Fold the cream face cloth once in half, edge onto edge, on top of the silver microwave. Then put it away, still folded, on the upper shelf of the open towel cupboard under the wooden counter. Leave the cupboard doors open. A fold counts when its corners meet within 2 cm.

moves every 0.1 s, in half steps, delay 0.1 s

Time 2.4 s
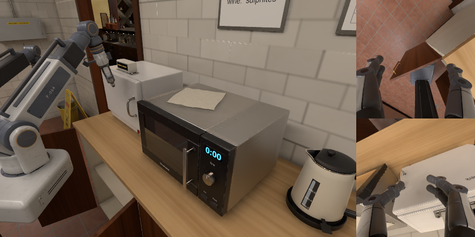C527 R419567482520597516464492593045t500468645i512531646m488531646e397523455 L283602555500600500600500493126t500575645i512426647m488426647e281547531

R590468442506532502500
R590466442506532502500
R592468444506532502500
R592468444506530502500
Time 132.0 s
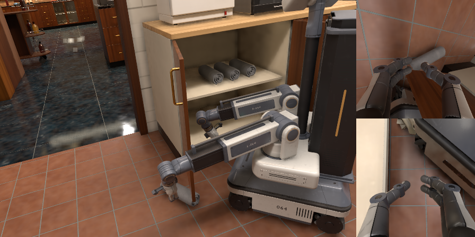C526 R545730610543588518538500407020t500480645i512518646m488518647e543670598 L471726501496588546455457578014t500518645i512487646m488487646e497670481

L507580551518500495500
L507580551518500495500
L507580551516500496500t500499500i500499500m500499500
L509578550516500496500
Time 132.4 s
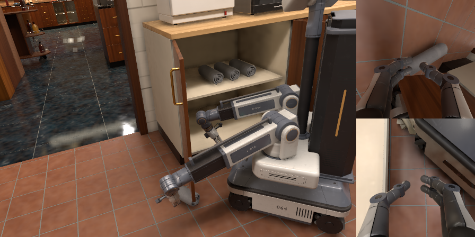C526 R545730610543588518538500407020t500480645i512518646m488518647e543670598 L473743512499582557453449572014t500517646i512486647m488486647e496688484

L507570547516500496500
L506560538514500497500
L504542526510500498500
L503526518
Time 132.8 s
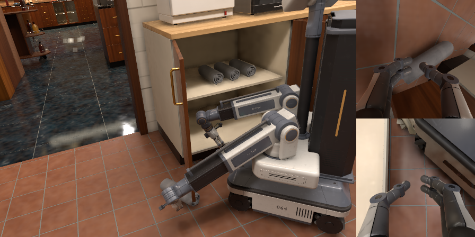C526 R545730610543588518538500407020t500480645i512518646m488518647e543670598 L474758521502576566452443567014t500516646i512485647m488485647e495702487

L502512510502500499500
hold
hold
hold
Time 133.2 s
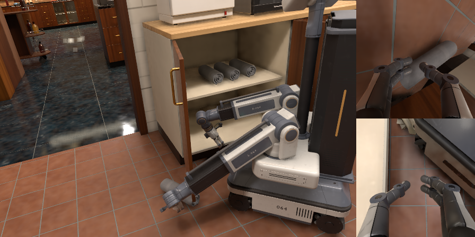C526 R545730610543588518538500407020t500480645i512518646m488518647e543670598 L474760523502575567452442566014t500516646i512485647m488485647e495704488

hold
hold
L497496499
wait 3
L498502505
L494508511501502502500
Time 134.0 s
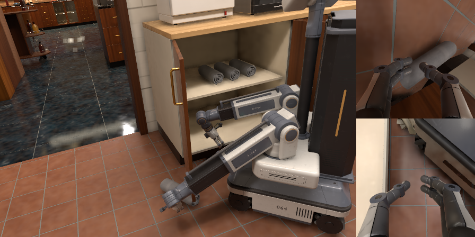C526 R545730610543588518538500407020t500480645i512518646m488518647e543670598 L474760523502575567452442566014t500516646i512485647m488485647e494704488

L489516517
L487520522502502499500
L486522525502504499500
L486522525
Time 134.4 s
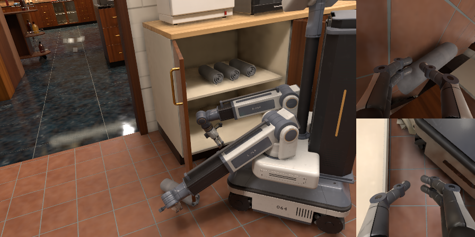C526 R545730610543588518538500407020t500480645i512518646m488518647e543670598 L472764527503574567453442566014t500516646i512485647m488485647e491708491

L489518521503502501500
L495512519503502501500
L512500525508506499500
L533488535515510499500
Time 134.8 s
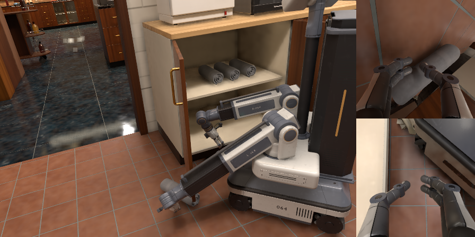C526 R545730610543588518538500407020t500480645i512518646m488518647e543670598 L470768531505573569455440566014t500516646i512485647m488485647e489712494

L545480539519512499500
L547478538523510498500
L544476537524514495500
L541478534522518496500
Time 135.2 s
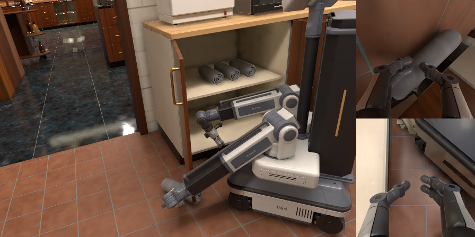C526 R545730610543588518538500407020t500480645i512518646m488518647e543670598 L479764539512562578458432560013t500516646i512485647m488486646e494714496

L525484520515514499500
hold
L497496493497498499500
L490496480492494501500
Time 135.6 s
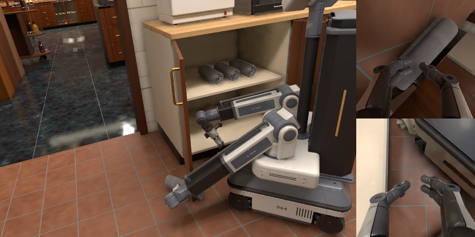C526 R545730610543588518538500407020t500480645i512518646m488518647e543670598 L484762543518555581462428558014t500516646i512485647m488485647e494715497

L485494465488490502500
L481494456485488501500
L480492452484486502500
L478492453482488503500
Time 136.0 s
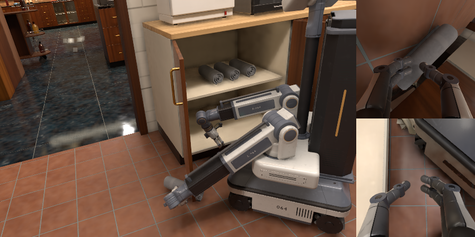C526 R545730610543588518538500407020t500480645i512518646m488518647e543670598 L480761535512563577458433561014t500516646i512485647m488485647e494710492

L478492453482488503500
L478492453482488503500
L483494462485488501500
L489496472490492502500
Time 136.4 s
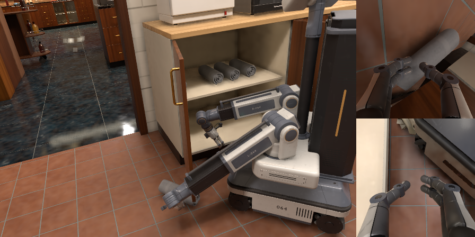C526 R545730610543588518538500407020t500480645i512518646m488518647e543670598 L475760525504572569454440565014t500516646i512485647m488485647e495705488

L494496485494496500500
hold
hold
hold
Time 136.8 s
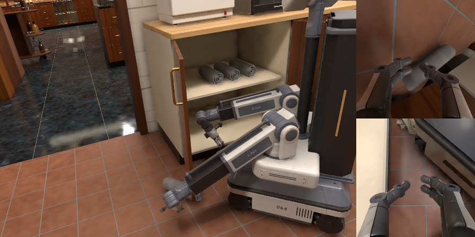C526 R545730610543588518538500407020t500480645i512518646m488518647e543670598 L474760523502575567452442566014t500516646i512485647m488485647e495704488

hold
hold
L501498502
hold
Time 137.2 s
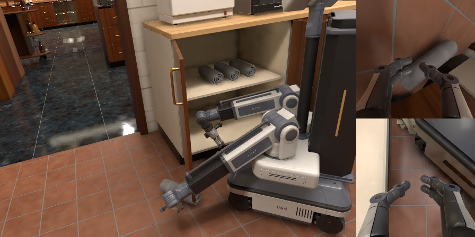C526 R545730610543588518538500407020t500480645i512518646m488518647e543670598 L474760523502575567452442566014t500516646i512485647m488485647e495704488

hold
hold
hold
hold
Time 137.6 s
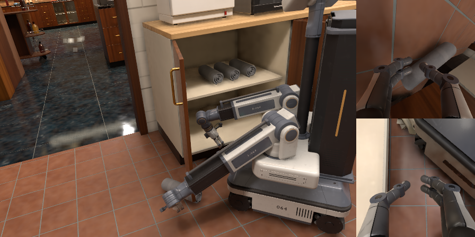C526 R545730610543588518538500407020t500480645i512518646m488518647e543670598 L474760523502575567452442566014t500516646i512485647m488485647e495704488

hold
hold
hold
hold
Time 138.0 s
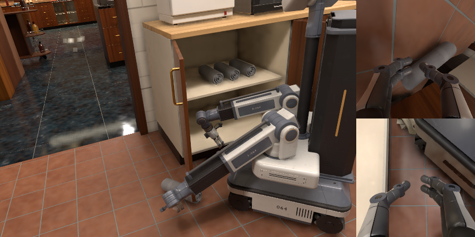C526 R545730610543588518538500407020t500480645i512518646m488518647e543670598 L474760523502575567452442566014t500516646i512485647m488485647e495704488

hold
hold
hold
hold
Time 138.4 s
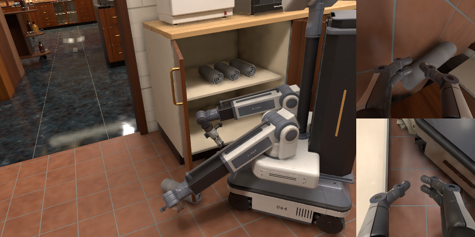C526 R545730610543588518538500407020t500480645i512518646m488518647e543670598 L474760523502575567452442566014t500516646i512485647m488485647e495704488

hold
hold
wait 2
L499498503t500506500i500494500m500494500
L499498503503500501500t500514500i500486500m500486500
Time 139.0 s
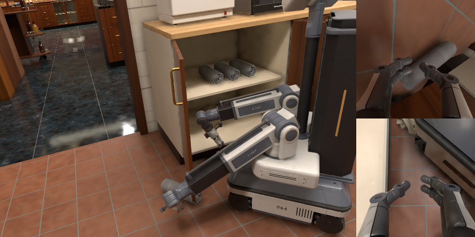C526 R545730610543588518538500407020t500480645i512518646m488518647e543670598 L474760523502575567452442566014t500516646i512485647m488485647e495704488

L500496504504500500500t500522500i500478500m500478500
L501496504504502499500t500526500i500474500m500473500
L500496506504502499500t500527500i500472500m500471500
L500496506506502498500t500528500i500471500m500471500
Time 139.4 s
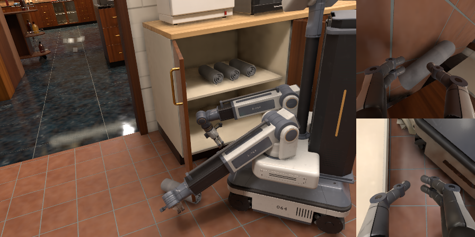C526 R545730610543588518538500407020t500480645i512518646m488518647e543670598 L474760524503573568452441565061t500540646i512462647m488462647e494705488

L500496506506502498500t500528499i500476500m500476500
L500496506504502500500t500521499i500479499m500480499
L500496506504502500500i500486499m500486499
L500496506506502498500t500506500m500492499
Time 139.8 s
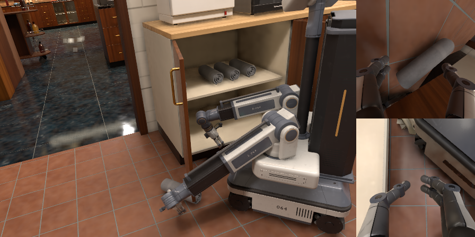C526 R545730610543588518538500407020t500480645i512518646m488518647e543670598 L474760525505570571453439564122t500571646i512432647m488432647e493706488

L499496509507502497500t500502500
L500496511508504499500
L499496509506504500500
L500496506506502498500
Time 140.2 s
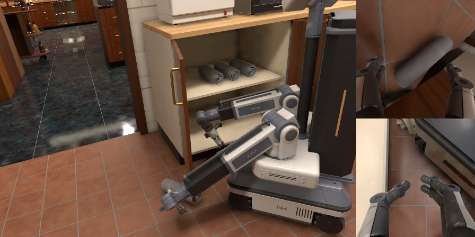C526 R545730610543588518538500407020t500480645i512518646m488518647e543670598 L474759527507567574453436562126t500574645i512427647m488427646e491708487

L500496506506502498500
L500498506
L500496506504502499500
L500496506506502498500
